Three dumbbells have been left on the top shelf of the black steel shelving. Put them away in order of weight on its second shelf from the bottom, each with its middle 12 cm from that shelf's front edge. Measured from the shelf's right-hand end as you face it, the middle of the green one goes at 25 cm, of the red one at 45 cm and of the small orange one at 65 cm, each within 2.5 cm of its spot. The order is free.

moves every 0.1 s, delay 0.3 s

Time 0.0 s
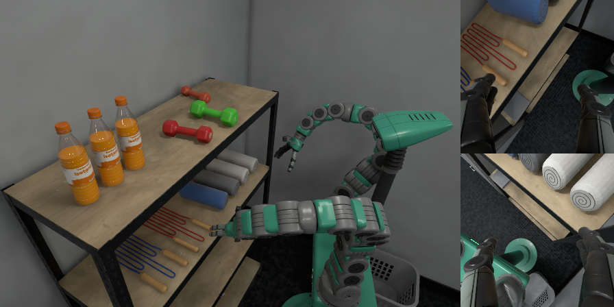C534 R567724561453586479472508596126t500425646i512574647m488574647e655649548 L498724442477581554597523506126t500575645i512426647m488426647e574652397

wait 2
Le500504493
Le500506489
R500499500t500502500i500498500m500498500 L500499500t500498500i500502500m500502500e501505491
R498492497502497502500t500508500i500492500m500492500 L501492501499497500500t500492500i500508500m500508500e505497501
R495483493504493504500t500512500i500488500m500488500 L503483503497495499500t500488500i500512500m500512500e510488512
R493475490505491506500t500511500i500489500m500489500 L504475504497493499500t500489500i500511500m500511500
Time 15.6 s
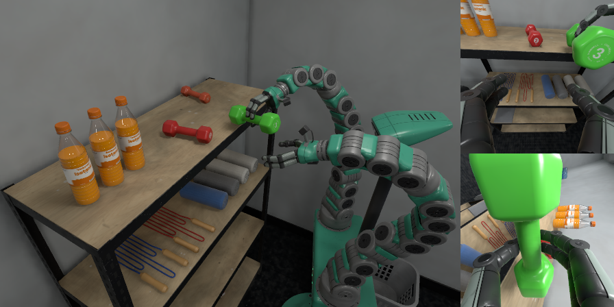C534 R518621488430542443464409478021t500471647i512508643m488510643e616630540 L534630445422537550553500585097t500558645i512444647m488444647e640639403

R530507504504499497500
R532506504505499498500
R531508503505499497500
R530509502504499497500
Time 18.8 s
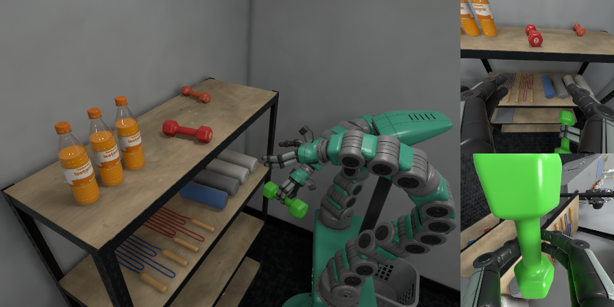C534 R550709472440572466443431456021t500471647i512509644m488510644e649647521 L534630445422537550553500585097t500558645i512444647m488444647e640639403

R491517498501503498500
R491515498501503498500
R492514498501503498500
R493513499501502499500
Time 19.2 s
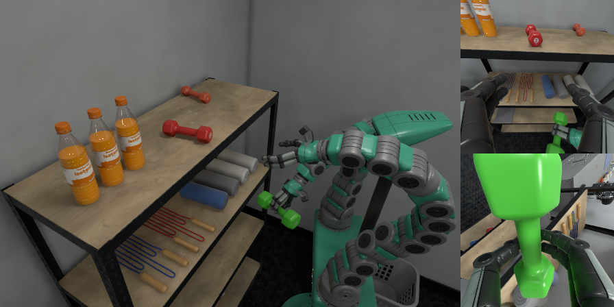C534 R544721470439574470439433458021t500471647i512509644m488510644e642650515 L534630445421537550553500585097t500558645i512444647m488444647e640639403

R493511499501502499500
R494510499501503498500
R496510500
R496508500501502499500
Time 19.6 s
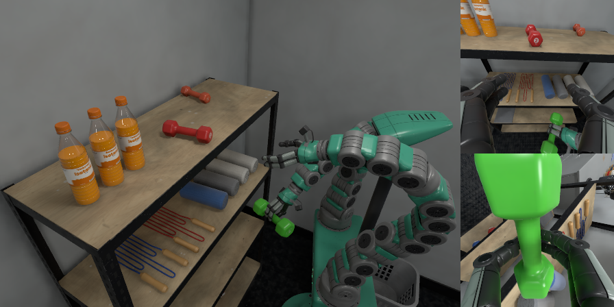C534 R540731469439574472437433460021t500471647i512509644m488510644e636653510 L534630445421537550553500585097t500558645i512444647m488444647e640639403

R496507500501502499500
R496505499501502498500
R497504500501502498500
R498502500
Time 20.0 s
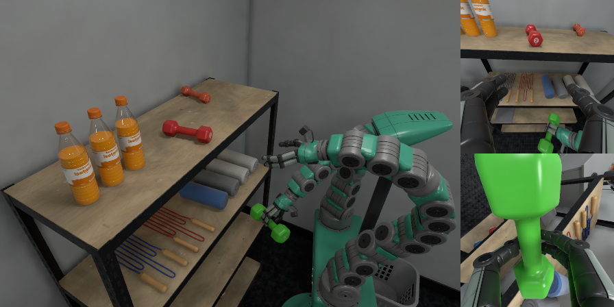C534 R536738469439575475435434462021t500471647i512509644m488510644e631655505 L534630445422537550553500585097t500558645i512444647m488444647e640639403

R499501500501501499500
R499499500
R499497500500501499500
R503491501500500500500
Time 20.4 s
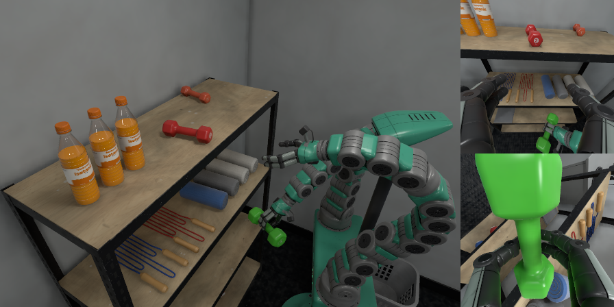C534 R534743468439576477434435463021t500472647i512509644m488510644e627657502 L534630445422537550553500585097t500558645i512444647m488444647e640639403

hold
hold
hold
hold
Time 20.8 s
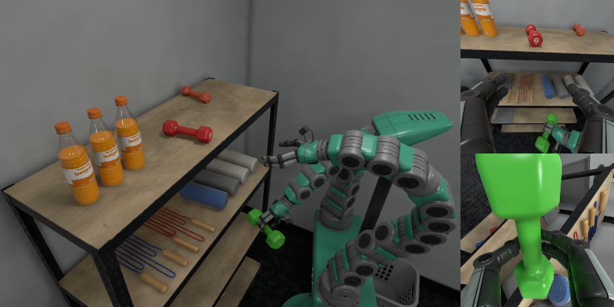C534 R533745468438575478434435463021t500472647i512509644m488510644e626658501 L534630445422537550553500585097t500558645i512444647m488444647e640639403

R501494500500500498500
R499497500500501497500
R497500500
R497503500501502498500
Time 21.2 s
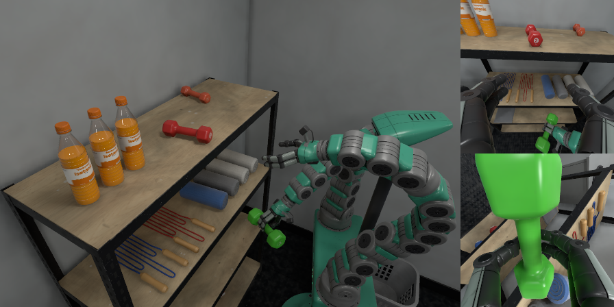C534 R533745468438575478434435463021t500472647i512509644m488511644e627658501 L534630445422537550553500585097t500558645i512444647m488444647e640639403

R497505501
R496507501501502499500
R495510502501503499500
R495511502500504498500
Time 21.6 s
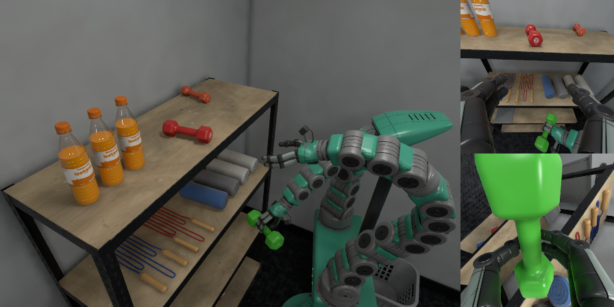C534 R532747468439577479432436464021t500472647i512509644m488511644e624658499 L534630445422537550553500585097t500558645i512444647m488444647e640639403

R494513502500504498500
R492515503501504498500
R491518504501505498500
R491520505500506499500
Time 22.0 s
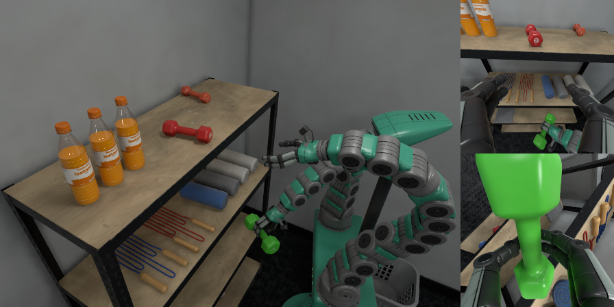C534 R529754469439577482430437466021t500472647i512509644m488511644e619662495 L534630445422537550553500585097t500558645i512444647m488444647e640639403

R491520506500506499500
R491519507500506498500
R491520509500506498500
R491520510501507498500
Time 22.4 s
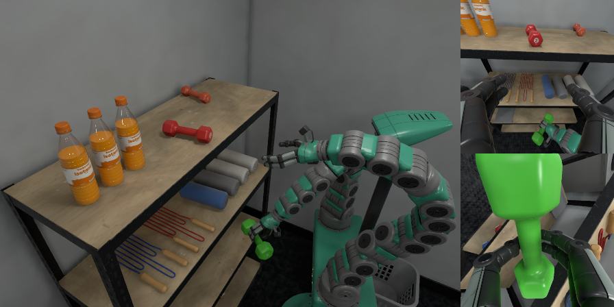C534 R524766470438578487427437473021t500472647i512509644m488511644e611667489 L534630445421537549553500585097t500558645i512444647m488444647e640639403

R491519511501507499500
R491519511500507499500
R492518512500507499500
R493516513500507499500
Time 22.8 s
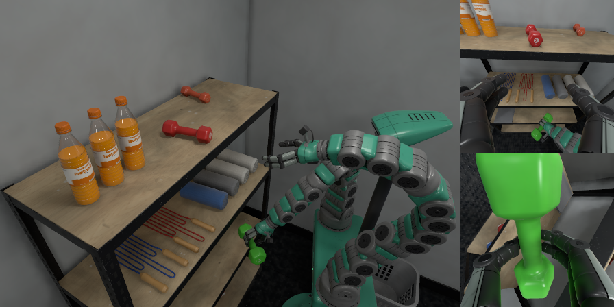C534 R518778473438578493424438480021t500472647i512509644m488511644e601674483 L534630445421537549553500585097t500558645i512444647m488444647e640639403

R493515513500507499500
R493514513500507500500
R494512513500506500500
R496511513501506499500
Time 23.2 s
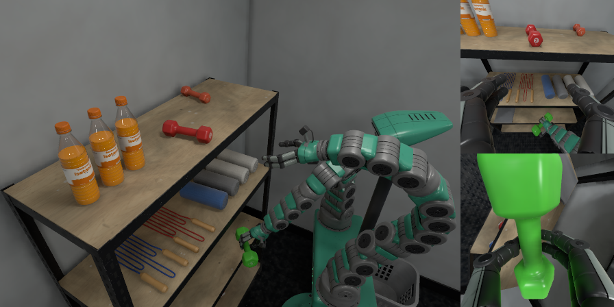C534 R514787478438578499423438487021t500472647i512509644m488511644e592682479 L534630445421537549553500585097t500558645i512444647m488444647e640639403

R496510513501506499500
R495508512500505500500
R496506511500505500500
R497506510500505500500
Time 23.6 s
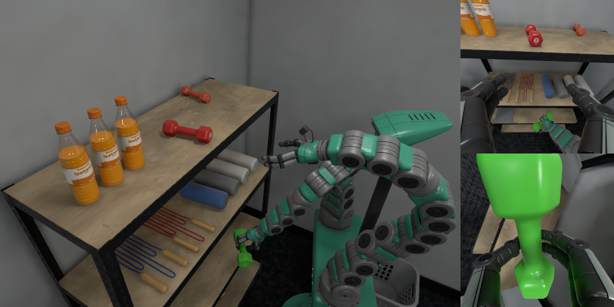C534 R509798484437578506422438495021t500472647i512509644m488511644e586690475 L534630445422537550553500585097t500558645i512444647m488444647e640639403

R498505509500504500500
R499504509500504500500
R498502508500504500500
R498501507500503499500
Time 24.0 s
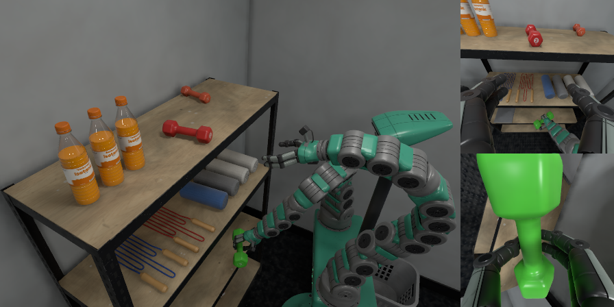C534 R506804489437577511423436501021t500472647i512509644m488511644e580696474 L534630445422537550553500585097t500558645i512444647m488444647e640639403

R499499506500502499500
R500499505500502500500
R500499504500502500500
R500498503500502499500
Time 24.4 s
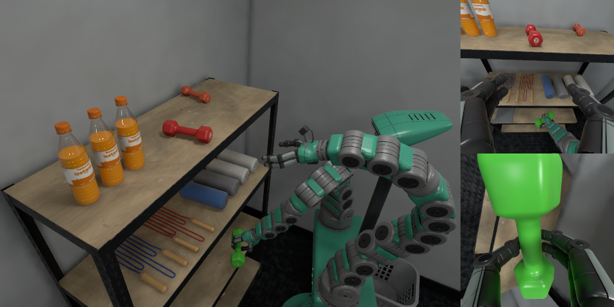C534 R504809493437576515424436505021t500472647i512509644m488511644e577700473 L534630445422537550553500585097t500558645i512444647m488444647e640639403

hold
R502493500
hold
hold
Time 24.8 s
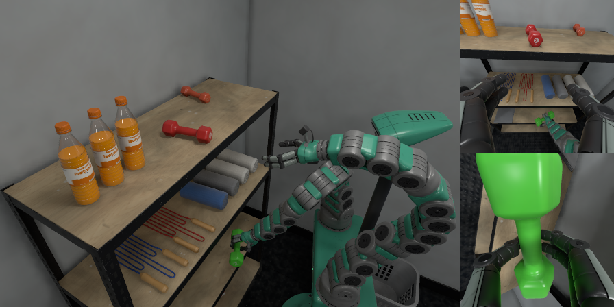C534 R503811495437576517424435508021t500472647i512509644m488511644e575703472 L534630445422537550553500585097t500558645i512444647m488444647e640639403

R501495502500501499500
R500497504500502500500
R500499506500502500500
R500500507500503500500
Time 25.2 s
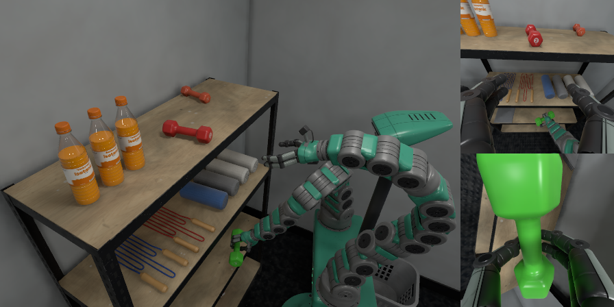C534 R503811496437576517424435508021t500472647i512509644m488511644e575703472 L534630445422537550553500585097t500558645i512444647m488444647e640639403

R499501509500504500500e491507502
R498502509500504500500e490508502
R498504511500504501500e491512500
R497505513500505501500
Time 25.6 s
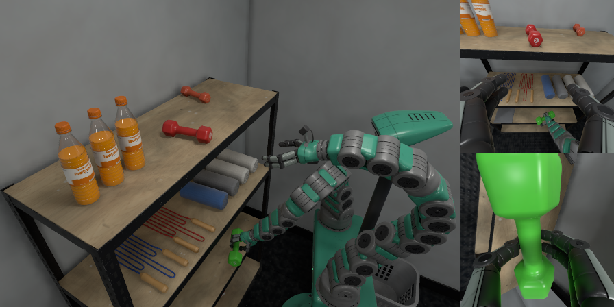C534 R502813498437575519425434510021t500472647i512509644m488511644e573706472 L534630445422537550553500585097t500558645i512444647m488444647e640639403

R497507516501506501500
R496508518501507502500
R496510519501508502500
R496510520501508502500
